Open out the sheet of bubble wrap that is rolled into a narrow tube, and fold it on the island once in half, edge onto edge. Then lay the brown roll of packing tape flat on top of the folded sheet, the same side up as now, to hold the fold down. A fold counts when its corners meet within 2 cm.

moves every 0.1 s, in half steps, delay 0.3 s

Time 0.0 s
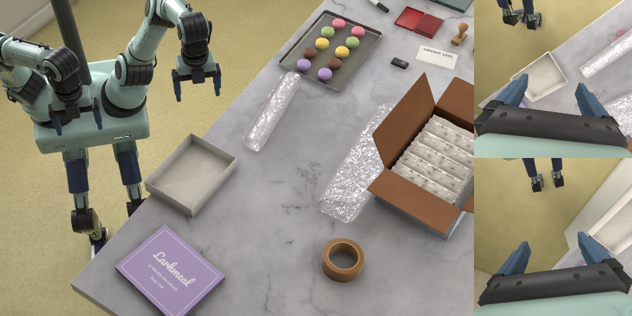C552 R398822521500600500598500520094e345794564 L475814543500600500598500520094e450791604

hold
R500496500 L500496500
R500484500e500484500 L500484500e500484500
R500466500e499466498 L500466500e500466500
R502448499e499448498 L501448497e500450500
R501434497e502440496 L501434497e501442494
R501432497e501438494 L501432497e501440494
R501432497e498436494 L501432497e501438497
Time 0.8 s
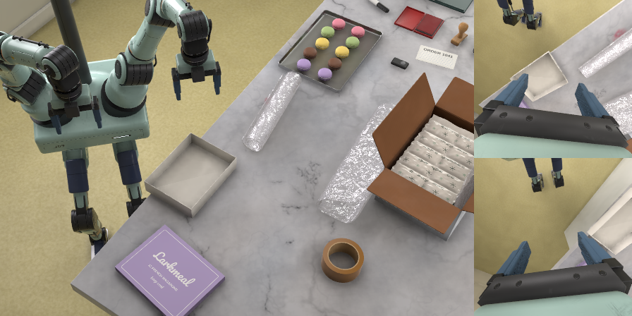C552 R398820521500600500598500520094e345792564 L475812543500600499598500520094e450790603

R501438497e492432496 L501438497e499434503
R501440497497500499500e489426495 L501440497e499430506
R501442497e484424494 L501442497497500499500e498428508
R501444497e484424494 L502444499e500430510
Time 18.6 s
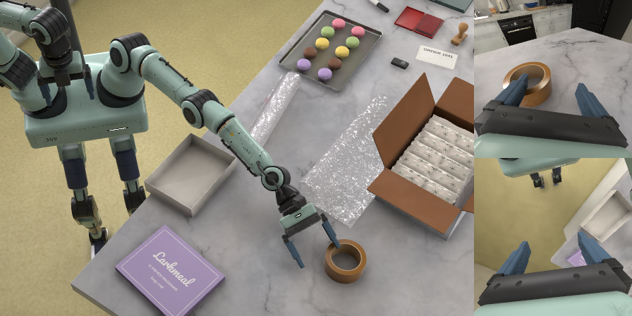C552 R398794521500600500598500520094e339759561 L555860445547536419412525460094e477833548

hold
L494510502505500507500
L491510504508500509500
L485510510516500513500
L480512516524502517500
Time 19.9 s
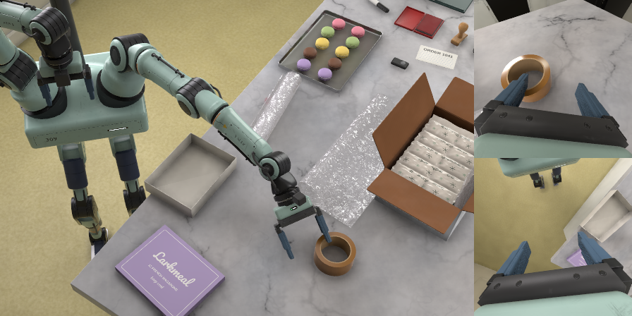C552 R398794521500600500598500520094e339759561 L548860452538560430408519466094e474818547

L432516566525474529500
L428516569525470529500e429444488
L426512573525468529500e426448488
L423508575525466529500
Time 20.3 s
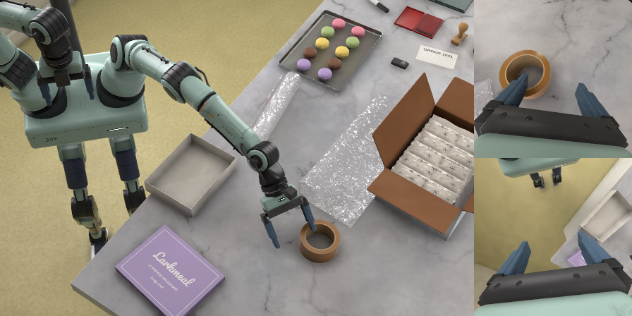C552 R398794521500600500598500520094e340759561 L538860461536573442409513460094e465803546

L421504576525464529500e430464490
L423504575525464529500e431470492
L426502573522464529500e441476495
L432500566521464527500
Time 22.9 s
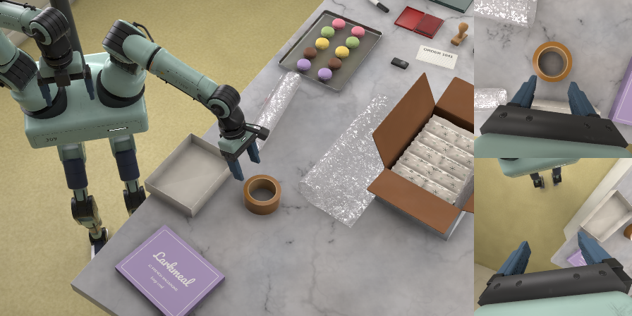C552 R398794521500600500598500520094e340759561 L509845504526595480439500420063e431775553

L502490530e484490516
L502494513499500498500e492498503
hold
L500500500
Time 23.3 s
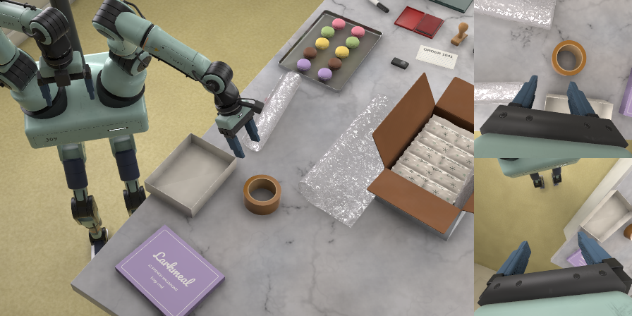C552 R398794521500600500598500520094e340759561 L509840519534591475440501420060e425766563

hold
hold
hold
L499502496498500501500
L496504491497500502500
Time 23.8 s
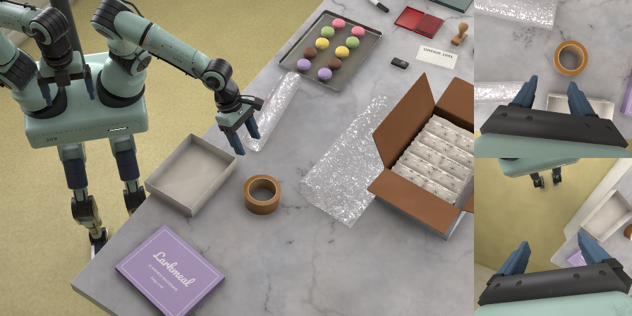C552 R398794521500600500598500520094e339759561 L510839520534591475440501420060e424766564

L495508482491500504500
L492510474487500506500e510500500
L489514466482498510500e513500501
L487514456478498510500e513502498
L484516448473496514500e518500502
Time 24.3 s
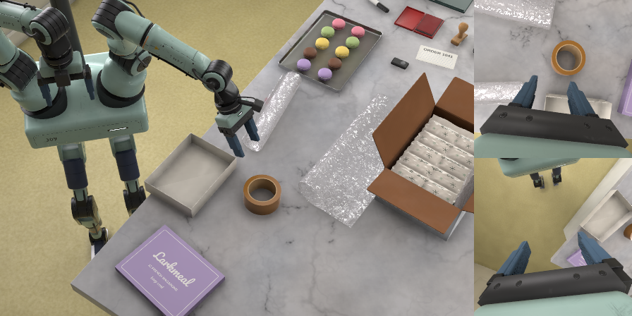C552 R398794521500600500598500520094e339759561 L509840518533590473440499420060e424766564

L482514442469496514500e522500504
L481512438465494517500e525498505
L482508432464492518500e526498506
L482504428460488520500e529498507
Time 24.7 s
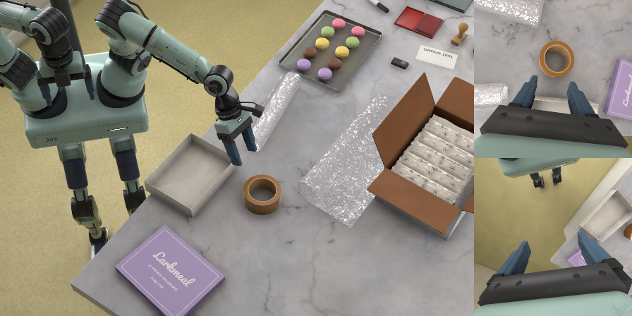C552 R398794521500600500598500520094e339759561 L507842512529589464441486420060e426766564

L485500428457484522500e531498510
L486494430454482522500e533498513
L491488434453478523500e535498515
L495482436452474526500
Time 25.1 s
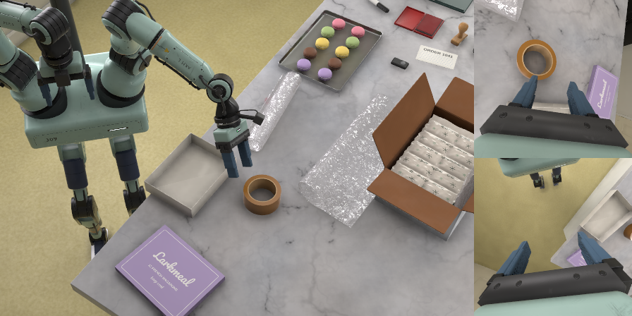C552 R398794521500600500598500520094e339759561 L504844501522582448447465423060e431766565

L500478440453470527500
L504474446454466529500e537498518
L510472454457462532500e536496521
L514472464456460535500e537496526
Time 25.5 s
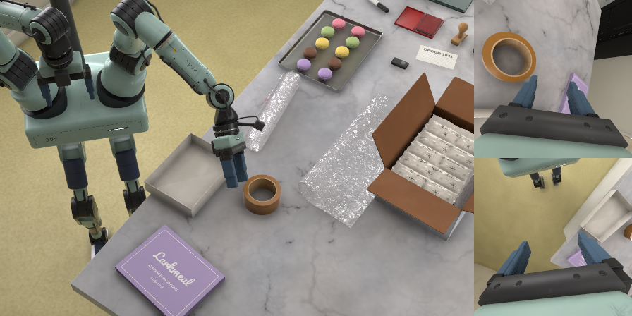C552 R398794521500600500598500520094e339759561 L502842490520569430462440430060e436766566

L518472473458456538500e534496525
L519478482463452542500e534498528
L519484489467446551500e535496529
L518498498476440565500e537498533
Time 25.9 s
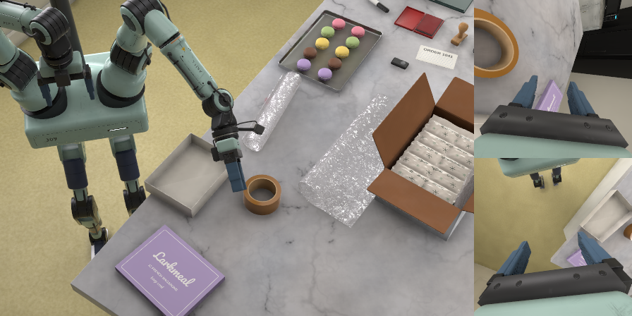C552 R398794521500600500598500520094e339759561 L504838481525552418491417445060e442765569

L511512505486436575500e539500532
L503518512495436581500
L499516523502434581500
L511512548509436574500
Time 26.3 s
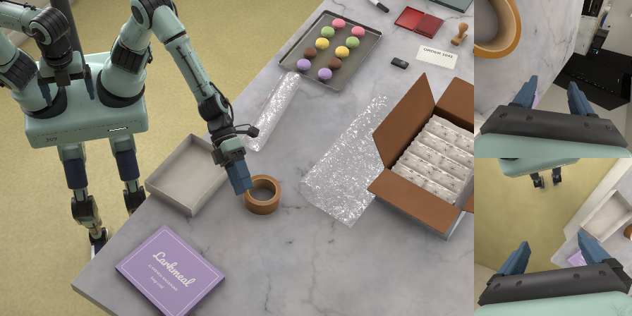C552 R398794521500600500598500520094e339759561 L507835479536547419532412463060e447765574

L544512589521440556500e534498547
L584518636533454533500
L613520675542470515500
L617522699547484504500
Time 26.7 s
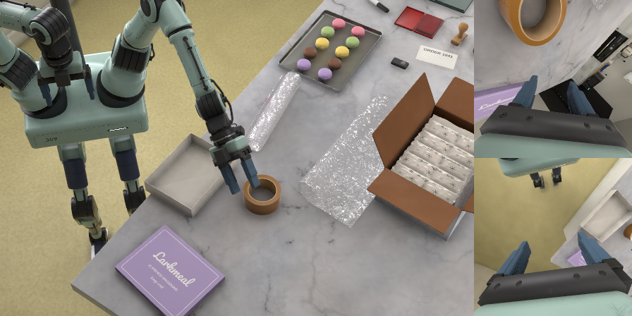C552 R398794521500600500598500520094e339759561 L508838484539564434576437483060e453765579

L603516703547494504500
L584510700543498507500
L562504690540502509500
L545500678534504511500
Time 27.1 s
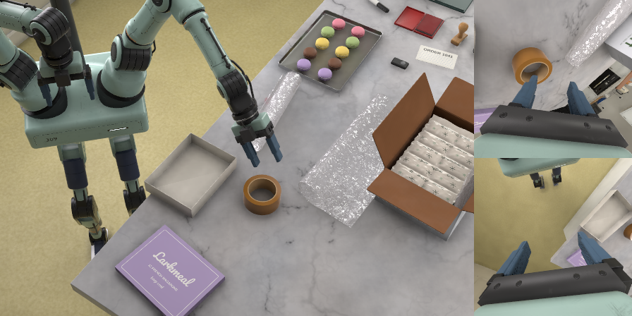C552 R398794521500600500598500520094e339759561 L525841511541581457584449485060e458764589

L529494662530506511500
L517490648525506512500
L506486632522508514500
L498484618519508514500
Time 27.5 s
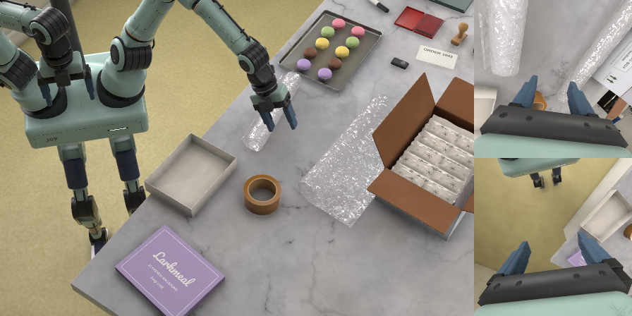C552 R398794521500600500598500520094e339759561 L535842542537590476586457474060e459763598

L493484602513508513500e483490524
L490484587512508511500e481492518
L488484574508508509500e482492512
L488486564508508509500
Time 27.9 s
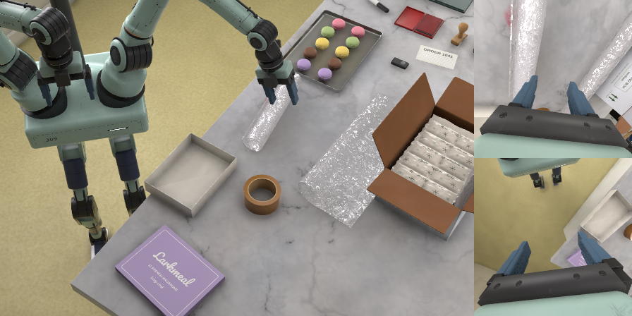C552 R398794521500600500598500520094e339759561 L537840561530594484588466466060e457761605

L490486548505506507500
L490490536503504505500
L494494523502504503500
L495496513
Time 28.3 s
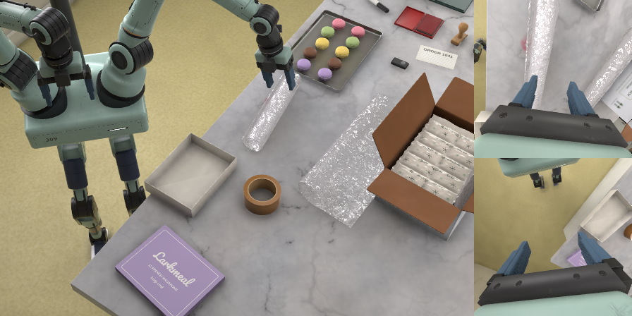C552 R398794521500600500598500520094e339759561 L535837575524596489588473460060e454760607

hold
hold
L500500500
hold
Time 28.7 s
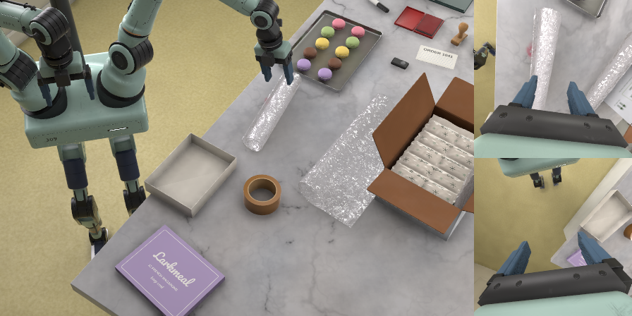C552 R398794521500600500598500520094e340759561 L534836579522597489587475457060e452759609

hold
L500508500501500504500
L500516500503500508500
L500532500507498517500
L502546499510498522500
L502556499514500527500
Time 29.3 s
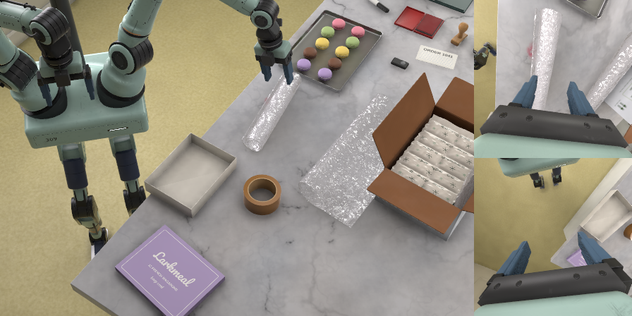C552 R398794521500600500598500520094e339759561 L533836579522597489587476457060e452759609

L502558499514500527500
L500548500511500524500
L500534500509500516500
L498518501504500509500
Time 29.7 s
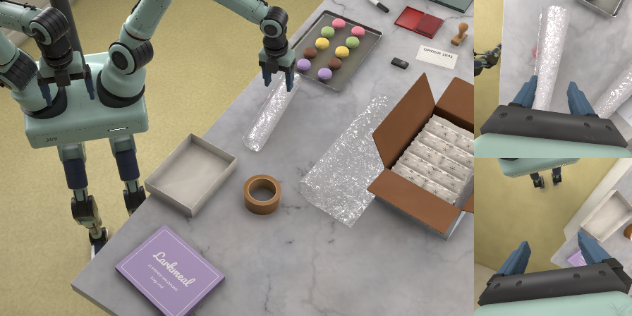C552 R398794521500600500598500520094e339759561 L534843579511599494589487457060e459762604

hold
hold
hold
R509506506503504498500 L501512497
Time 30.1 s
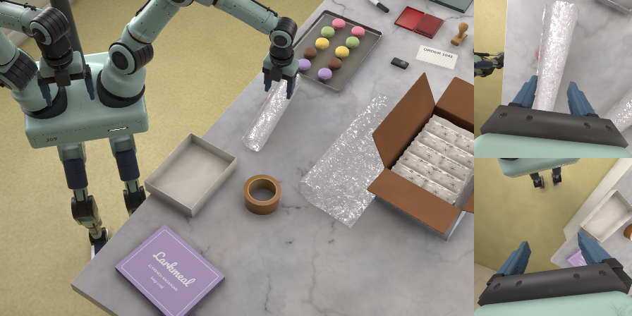C552 R398794521500600500598500520094e339759561 L534849579500600500590500457060e465767599

R521512512508508497492 L499526496
R541526525514514495500 L500550493
R563538535522522492493 L500566493
R581550547528528491500 L498566494
R592556553532532490493 L499556498502500499485
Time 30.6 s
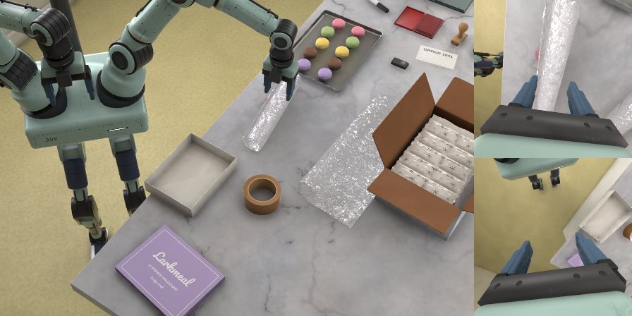C552 R400795522501600502598499518086e340759561 L533852579500600500590500457060e466767599

R597558557534534489500 L499534498
R598560559535534488493 L498520501502500499474
R598560559535536488500 L498508501
R600558557535536488493 L493506505500502500500
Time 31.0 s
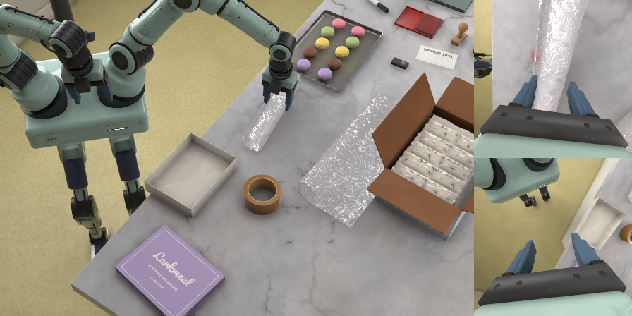C552 R412803529507598516600493502071e345760558 L533862578500600500590500457060e469769597

R599558556535536488500 L479504512500504500500
R601556555534536486492 L463504520498508501500
R601558555534534486500 L445502530500512500500
R601556555534536486493 L433502536500514500500
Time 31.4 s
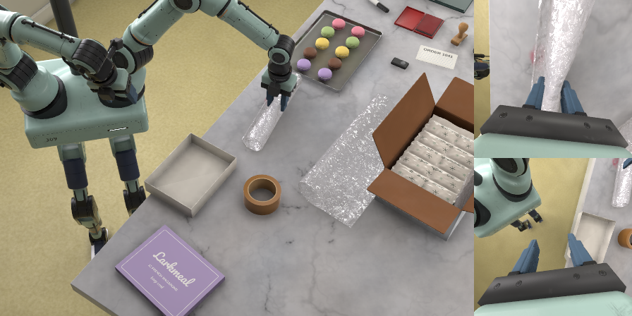C552 R428812539518593533597488480057e352763555 L533864578500600501590500456034e469770596

R602556554534536486500 L426502541500514500500
R602556554534536486493 L428504540500514500500
R601556552534536486500 L441508534500512500500
R601556552535536488493 L457510525500510500500
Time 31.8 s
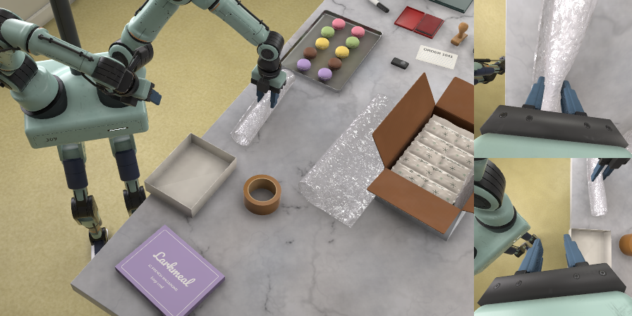C552 R445822548532583545590488459042e358766552 L524864583500600500587500451034e465766600

R604556552534536486500 L476508514
R606558556534534486496 L487506506
R609560563528530488500
R609560571523524491500
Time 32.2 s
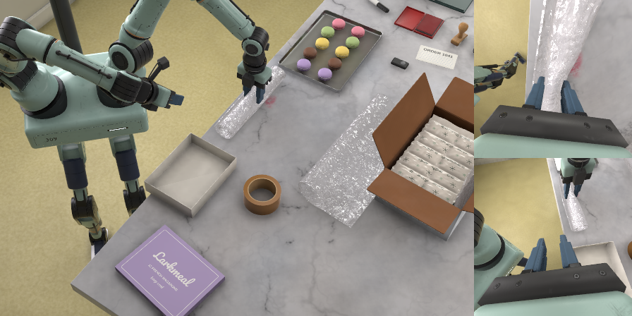C552 R461831556546571553580493440028e364770550 L515865588501600500584499445034e457762605

R606558580515516494500
R603556587509510496500
R599554592
R595556592
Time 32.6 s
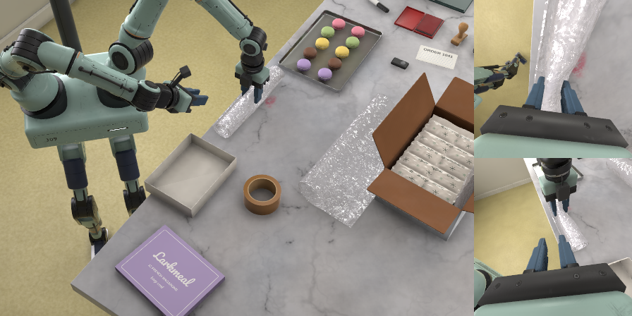C552 R479840567559560555568499427024e374776547 L514865589500600500583500445034e457761606

R580562578
R564568561
R540568538
R522564521
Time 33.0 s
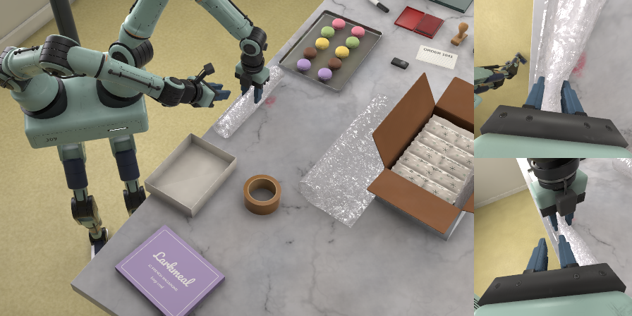C552 R494850581561558555566501425024e388785551 L514865589500600500583500445034e457761606

R510554510
R504544502
R501528502
R500514500
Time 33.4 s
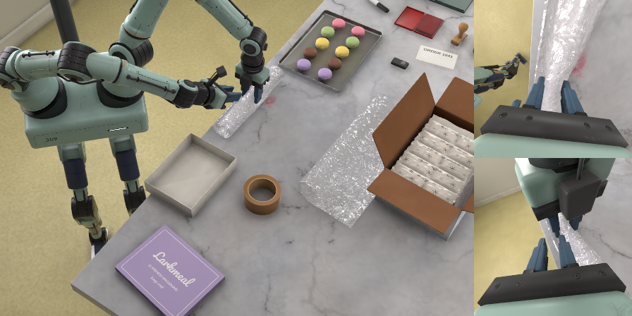C552 R501860588561557555566501425024e397794554 L514865589500600500583500445034e457761606

hold
hold
hold
hold
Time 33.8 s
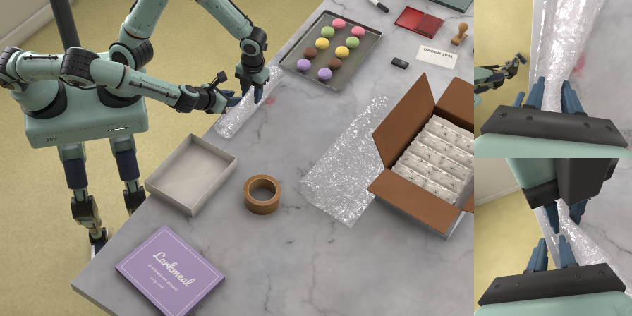C552 R501865588561557554566500425024e399797553 L514865589500600500583500445034e457761606

hold
R502504499
R502510499
R502514499
R500516500
R500514500
R500516500
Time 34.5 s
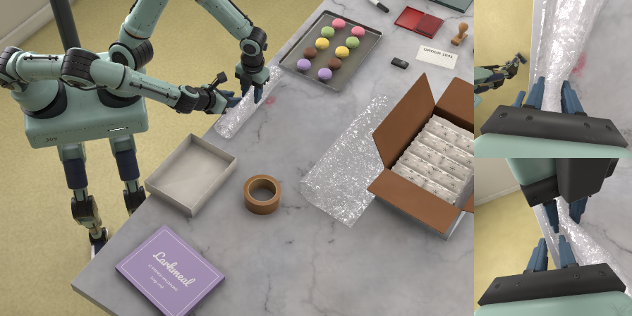C552 R501866588561557554566500425024e399797553 L514865589500600500583500445034e457761606

R500516500
R500516500
R499518498
R500500500
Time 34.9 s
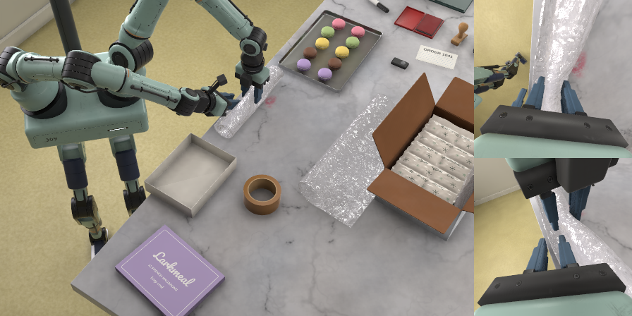C552 R501868588561557554566500425024e399799552 L514865589500600500583500445034e457761606

hold
hold
hold
hold
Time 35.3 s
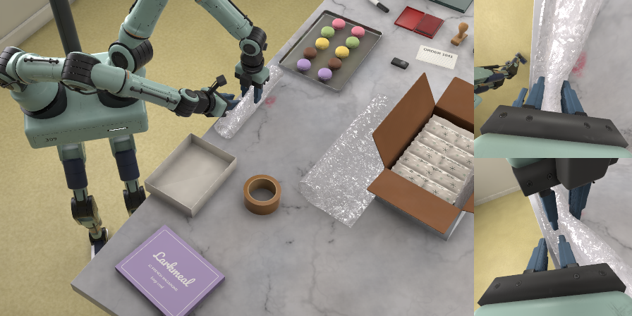C552 R501868588562557554566500425024e399800552 L514865589500600500583500445034e457761606

hold
R500504500 L507502495499500498511
R500506500 L515502490497500495528
L523504484495500493500
R500506500 L528506481493500490511
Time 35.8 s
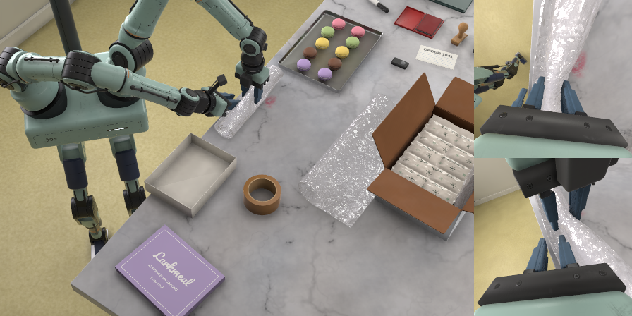C552 R501868588561557554566500425024e400799552 L514865589500600500583500445034e457761606

L531506478492500488500
L535504476489500484500
L538500474484500477500
L540498470480500470500
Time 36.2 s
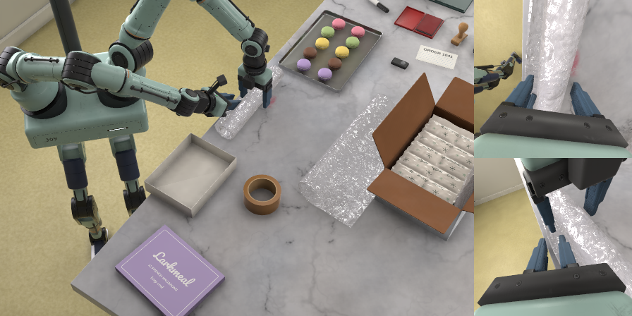C552 R501868588562557554566500425024e400799552 L517866587503600498583496445074e458762605

L543496468475502464500
L544494465474502462495
L549492462474500462500
L554492458475500464494
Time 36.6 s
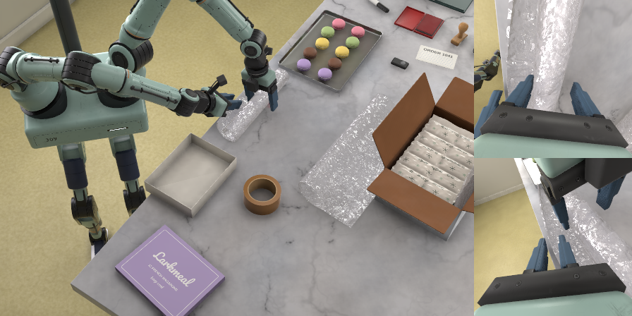C552 R501868588562557554566500425024e399799552 L523866582517598489581479446074e458762605

L562494455482498474500
L566498452490500482495
L570500450496500491500
L570502447498500497496
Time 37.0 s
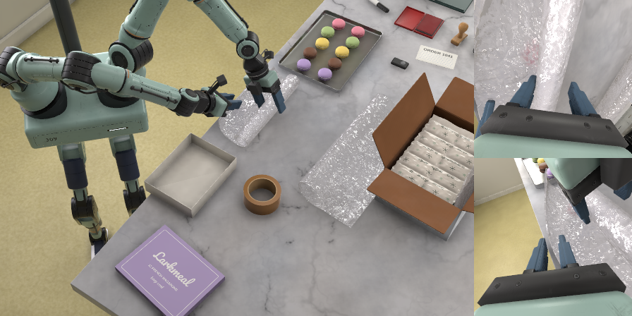C552 R501868588562557554566500425024e400799552 L531865576537590475574455450064e457761606

L569504448
L569504448500500500495
L567504449
L565504450499500498496
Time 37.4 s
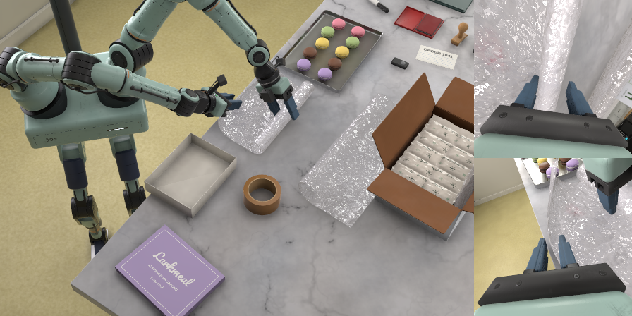C552 R501868588562557554566500425024e399799552 L541865569541587472572450452055e463765601

L563504454
L560504456499500498496
L558502460
L558502460500500500496
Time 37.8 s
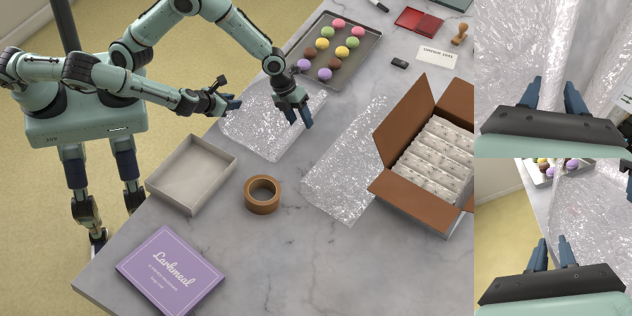C552 R501868588562557554566500425024e399799552 L552866560541587472572450452046e470770594

L559504462
L557504463
L551504468
L541502474
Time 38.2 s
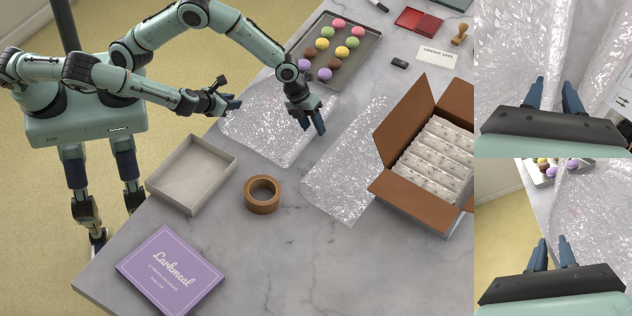C552 R501868588562557554566500425024e399799552 L563866553542587472572450452039e476777588

L526502485
L513502494500500500497
hold
L502500499
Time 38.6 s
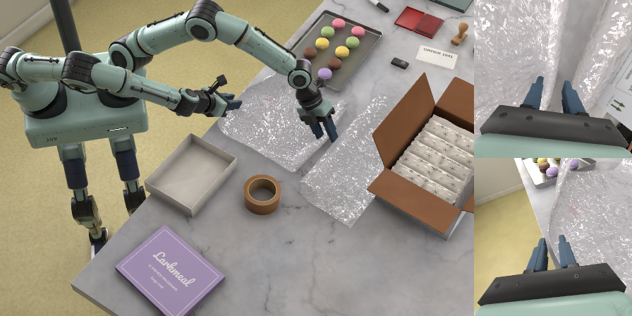C552 R501868588562557554566500425024e399799552 L571867548541587472572450452038e481784583

hold
hold
hold
hold
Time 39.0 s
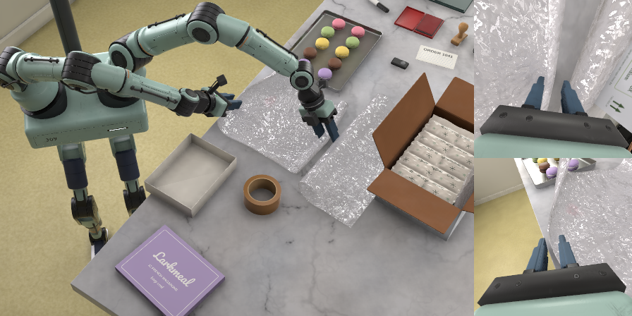C552 R501868588562557554566500425024e399799552 L572867547541587472572450452036e482785583

hold
L504500499
L507502500500500500488
L504504502
L496508505500500500486
L490510507
L487510509500500500495
L488510508
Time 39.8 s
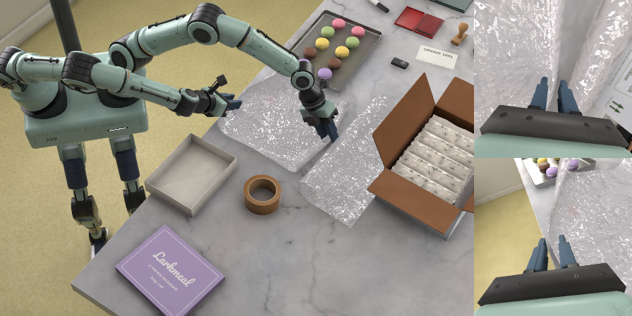C552 R502868588562557554566500425024e400799552 L572867547541587472572450452024e482786583

L490508507
L493506505
L497504502
hold
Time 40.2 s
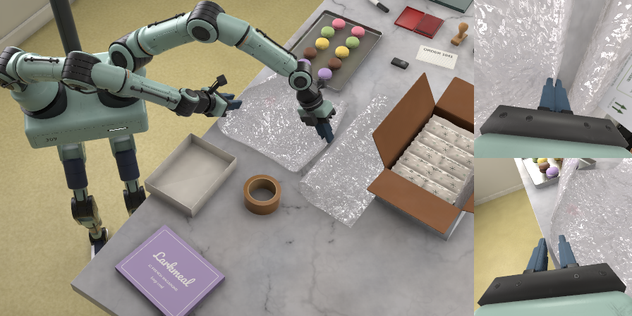C552 R501868588562557554566500425024e400799552 L570868548542587472572450452005e482785584

hold
hold
hold
hold
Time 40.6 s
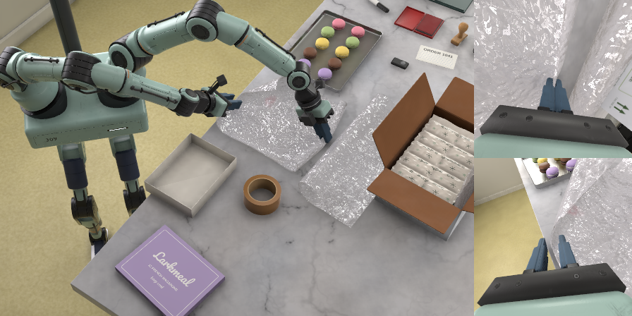C552 R501868588562557554566500425024e400799552 L570869549542587472572450452005e481784584

hold
hold
L497492502501500502500
L488480508503500505500
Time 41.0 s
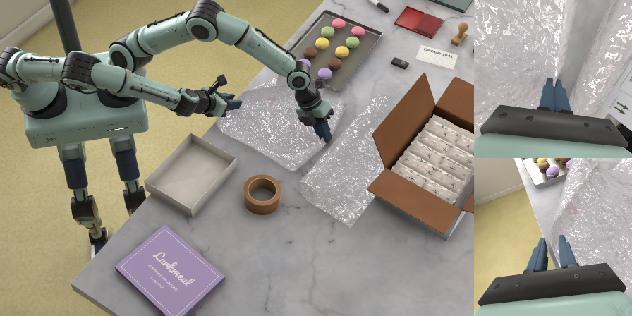C552 R501868588562557554566500425024e400799552 L570869549541587472572450452005e481784584

L469460522506500508500
L447448536507500510500
L424448555506498508500
L403458567505500507500
L391474577507500510500
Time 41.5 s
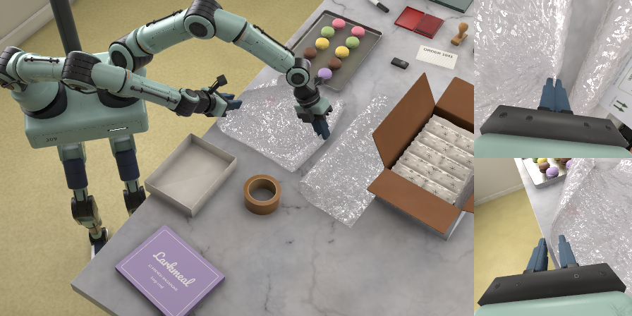C552 R502868588562557554566500425024e399799552 L567865551539588474573453451005e480782584

L383488580510500515500
L381506581516500523500
L381518581520500530500
L385526579523500533500
